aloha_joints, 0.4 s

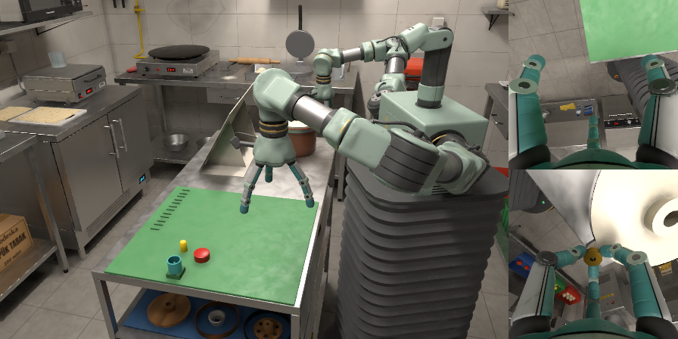R joints 57 127 -65 116 -102 95 -132, 149 -592 160, 0 0 -100, 9 -100 0, 23, tips 0 -20 146, 18 9 146, -16 10 146. L joints 120 41 -96 91 -113 129 -85, 490 236 303, 0 0 -100, 0 -100 0, 142, tips 0 82 147, 71 -41 147, -71 -41 147. Torso joints 377. Base. Camera 615 1015 779, -9 -88 -46, -99 12 -3
[2.094, 0.707, -1.677, 1.587, -1.977, 2.251, -1.476, 1.00, 0.000, 0.082, 0.147, 0.071, -0.041, 0.147, -0.071, -0.041, 0.147, 0.997, 2.222, -1.138, 2.030, -1.785, 1.664, -2.311, 0.16, 0.000, -0.020, 0.146, 0.018, 0.009, 0.146, -0.016, 0.010, 0.146, 0.377, 0.000, 0.000, 0.000]

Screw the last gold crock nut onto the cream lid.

[2.094, 0.706, -1.678, 1.585, -1.977, 2.252, -1.477, 1.00, 0.000, 0.082, 0.147, 0.071, -0.041, 0.147, -0.071, -0.041, 0.147, 1.068, 2.205, -1.149, 2.029, -1.843, 1.741, -1.348, 0.06, 0.000, -0.007, 0.141, 0.004, 0.001, 0.139, -0.005, 0.002, 0.140, 0.377, 0.000, 0.000, 0.000]
